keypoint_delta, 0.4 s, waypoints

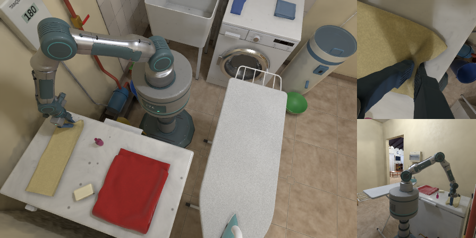R -595 1080 428, 0 100 0, 19 0 98, 7. Camera 1092, 2 92 39, 100 -2 0

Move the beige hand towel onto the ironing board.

R500500499502499505499499492
